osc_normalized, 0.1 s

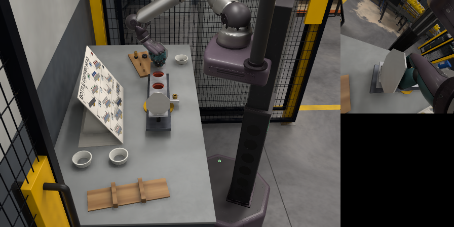R 437 -78 149, -1 0 -100, -100 1 1, 13, tips 22 28 124, 15 67 125, 7 45 62, -10 43 56, -22 42 51. Base. Camera -147 1282 1033, 27 -72 -63, -93 -36 0

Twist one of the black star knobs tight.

[0.000, 0.000, 0.000, 0.002, -0.006, -0.015, 1.00, -0.006, 0.000, 0.000, 0.000, 0.000, 0.000, 0.000, 0.000, 0.000, 0.000, 0.000, 0.000, 0.000, 0.000, 0.000, 0.000, 0.000, 0.000]
